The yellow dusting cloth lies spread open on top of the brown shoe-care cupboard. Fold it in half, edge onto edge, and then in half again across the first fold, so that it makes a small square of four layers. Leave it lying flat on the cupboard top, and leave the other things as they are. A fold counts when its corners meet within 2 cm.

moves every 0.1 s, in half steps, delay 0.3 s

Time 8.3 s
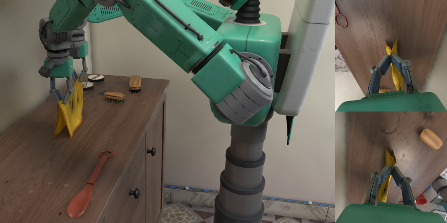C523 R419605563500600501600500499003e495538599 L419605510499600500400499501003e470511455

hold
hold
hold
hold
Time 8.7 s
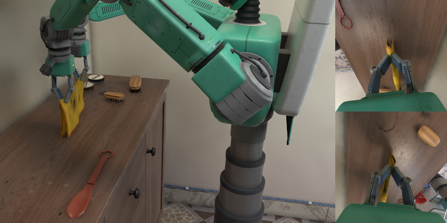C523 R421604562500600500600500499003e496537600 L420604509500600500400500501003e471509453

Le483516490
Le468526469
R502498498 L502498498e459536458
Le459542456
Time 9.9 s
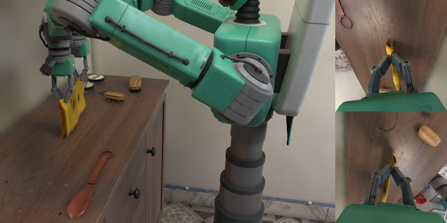C523 R421604561500600500600500499003e496537600 L420604509500600500400500501003e457524436

R551534502500500534500 L551534502500500534500
R564552501500500536500 L564552501500500536500
R571560502500498536500e538490554 L570560500500500536500e518472538
R573558502498498534500e533496545 L572558500500500536500e520478554
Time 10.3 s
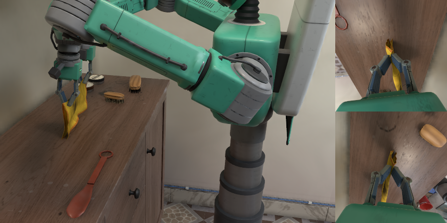C523 R424607561486599501599514499003e500535606 L424607509486599500401486501003e456526433

R574552500498500534500e526500535 L572552500500500534500e522482572
R572542498500500534500e518512532 L570542498500500534500e525488582
R564532499500500534500e512530533 L562532499502498536500e523498582
R552526498500500532500 L552524500502498532500e521510576
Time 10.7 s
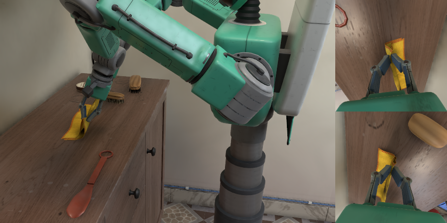C523 R439620562461592501592539499003e509531618 L439620509461592500408461501003e461518440

R536516498501500526500 L538516498499500524500
R524508497500500518500 L524508497500500516500
L512502497
hold
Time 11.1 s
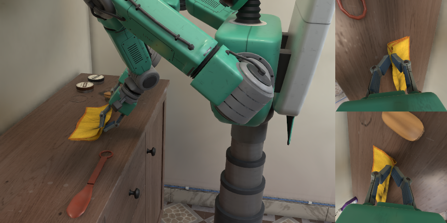C523 R452627561440580500580560499003e512535625 L451627509440580501420440501003e466517457

hold
L500498496500500502500
hold
hold
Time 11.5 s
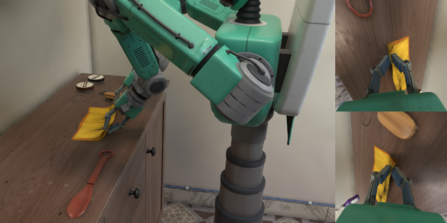C523 R453628561436577500577564499003e512539627 L453628509436577501423436501003e468518462

hold
R502496498500500500540 L502496498500500500540
R502496498500500500540 L502496498500500500540
R502498498500500502540 L502496498500500500540
R502498498500500502540 L502498498500500500540
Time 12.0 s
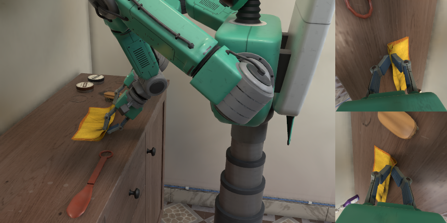C523 R453628561436577500577564499003e513539627 L453628509436577501423436501003e468518462

R502498498500500500540 L502498498500500500520
R502496498500500500540
R502496498502500500518
hold
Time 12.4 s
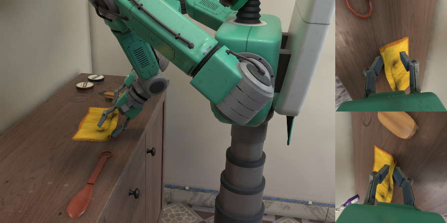C523 R453628561436576500576564499034e513539627 L453628509436577501423436501044e468518462

R502498498500500500500
hold
hold
hold
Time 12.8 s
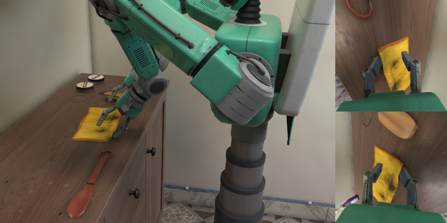C523 R453628561436577501577564500052e512539627 L453628509436577501423436501051e468518462

R508490497500500496500 L508492499502500496500
R522480498501500490500 L522480500501500490500
R526468497498500486500 L522470498500502486500
R518464498496502482500 L509464495500504482500
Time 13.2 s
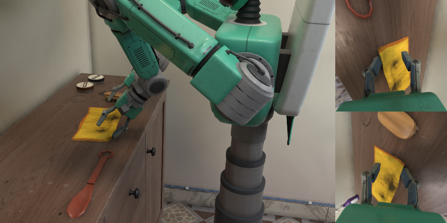C523 R454628561436577500577564499052e512539627 L453628509436577501423436501051e468518462

R509466495492508481500 L490466497500512480500
R511472491492518481500 L472472503500524480500
R517476488492524483500 L464478504500530482500e478502430
R517476488490528483500 L460480504500532482500
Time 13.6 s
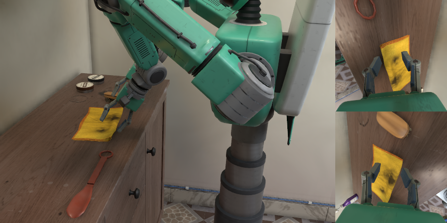C523 R457622562444583499583556497052e516532627 L456622509445583502417445503051e469514456

R517482486490530485500 L463482508498534484500
R514486482488530487500 L465486512498534484500
R514490482488528487500 L467490514496534484500
R512492483487528487500e491508495 L468492516496534486500
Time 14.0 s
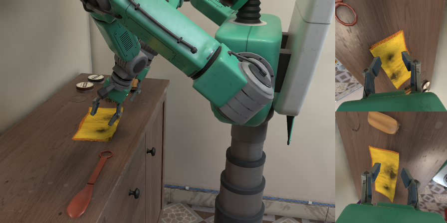C523 R460618560456590502587544477052e517526624 L448618510459590512412457522051e465512442

R510492481487530489500e489510495 L470494518496534486500
R510494479487530491500e487510493 L474496519494534487500
R507496475485530494500 L476496519495534489500
R505496475485530494500 L478496521495532489500
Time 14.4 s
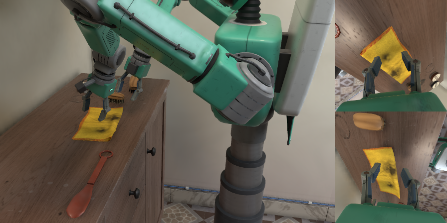C523 R463616556464593502583533456052e515526622 L441616514472594518417467544051e462516435

R503496475485530494500 L478496523493532489500
R501496476485530496500 L483498524493534491500
R499498476486530498500 L485498524493534493500e482546522
R497498474486530500500 L487498524493532493500
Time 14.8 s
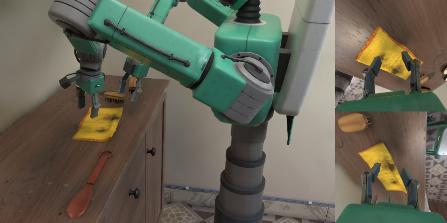C523 R464616551469595500572523435052e513527620 L435616519486597518427477564051e457524433

R495498474486530500500 L489498523491532493500
R493500475486530502500e485514490 L491500523491534493500
R491502477488532503500e483514488 L495500523493532495500
R489500475488532503500e482512486 L497502523493532495500
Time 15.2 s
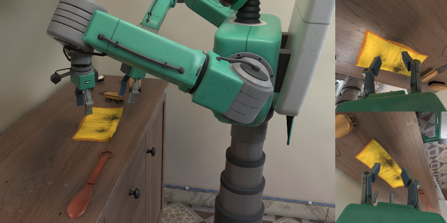C523 R463616546470595496556514418052e511527618 L431616524497599515444486581051e453533437

R487500475488530503500 L496502521494532497500
R485502478491530505500 L500502520494532497500
R484502480491532507500 L502502520494532497500
R482502480491532507500 L502502518494532497500
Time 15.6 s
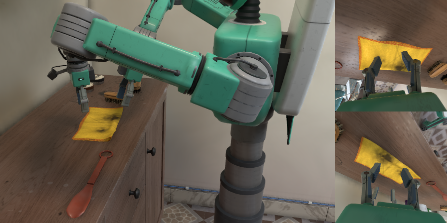C523 R460617540467594495533506406052e507529614 L430617530505600508467494594051e452540447

R482502482493532507500 L504502516494532499500
R480502484495530509500e481512474 L506504513496530498500
R484502486497522506500 L505502509498522500500
L504500504500512500500
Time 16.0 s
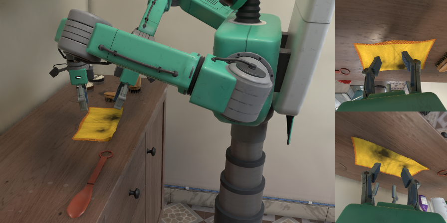C523 R457618537463593497512501401052e504530610 L430618533508600502488499599051e453543453

R502496498500502502500
R504496500
hold
R502516500500502500500 L502514500
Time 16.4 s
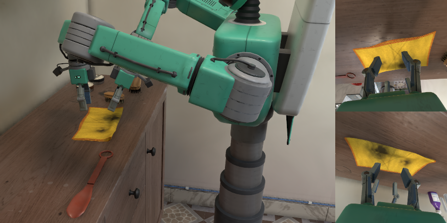C523 R454618535459591500499500400052e502531606 L430619535509600500502500600051e454545457

R502546500 L504544502e495538511
R502562502 L504562504500502500500
R502556500 L502556502
R502540500 L502540500
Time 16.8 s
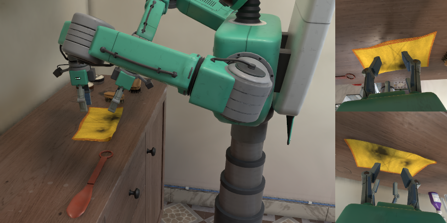C523 R454621535459591501498500400052e501531606 L430621536509600500501500600051e454546458

R504530498 L504530498
R502518498500502500500 L502518498
Re496514504
hold
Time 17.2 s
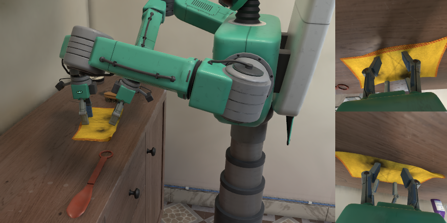C523 R454632536459591501498500400052e498538604 L431633536509600500502500600051e453553459

R502506500
hold
R502506500500500498490 L500508496500500500490
R502506500500500498490 L500506496500500500490
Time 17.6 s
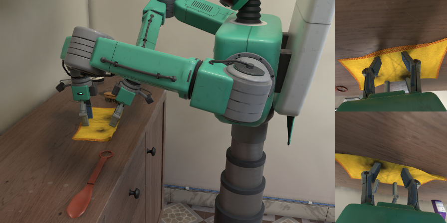C523 R454633536459591501498500400052e497540604 L431633536508600500502500600051e453554460

R502506500500500500490 L500506496500500500490
hold
R502506500500500498490 L502506498500500498490
R502508500500500498490 L502506498498500498490
R502508500500500498490 L502506496498500498490
